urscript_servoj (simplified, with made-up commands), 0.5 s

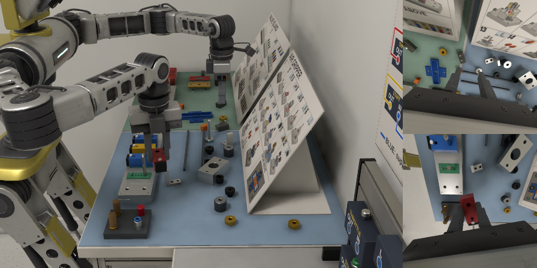R joints 100 57 -94 117 -84 91 -48, 389 -222 137, 0 -1 -100, 95 30 0, 27. L joints 88 30 -82 80 -93 97 -127, 518 148 127, 0 0 -100, 6 -100 0, 39. Torso joints 405. Base. Camera 583 -1149 676, -9 88 -46, 100 8 -3
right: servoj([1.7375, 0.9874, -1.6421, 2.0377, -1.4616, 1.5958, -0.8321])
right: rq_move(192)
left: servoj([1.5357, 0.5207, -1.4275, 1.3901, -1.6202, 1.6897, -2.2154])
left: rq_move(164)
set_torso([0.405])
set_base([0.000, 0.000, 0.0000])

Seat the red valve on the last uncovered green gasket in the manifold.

right: servoj([1.7904, 0.8948, -1.6727, 2.1940, -1.4193, 1.5515, 0.5123])
right: rq_move(222)
left: servoj([1.5389, 0.5204, -1.4259, 1.3892, -1.6179, 1.6933, -2.2155])
set_torso([0.404])
